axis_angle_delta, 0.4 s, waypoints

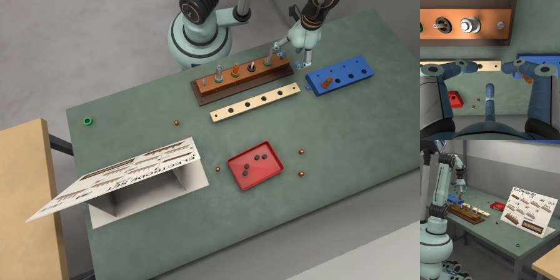R 283 273 146, -2 1 -100, 35 94 1, 45, tips 0 -32 135, 26 15 133, -26 15 133. Base. Camera 716 -91 760, -30 4 -95, 19 98 -2

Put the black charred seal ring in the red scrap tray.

position: -2.2 -4.7 0.9; rotation: -0.99 -0.14 -0.01 0.7; gripper: 4.1; thumb: 0.0 0.1 -0.2; index: -0.4 -0.2 -0.2; middle: 0.3 -0.2 -0.2
base: 0.0 0.0 0.0
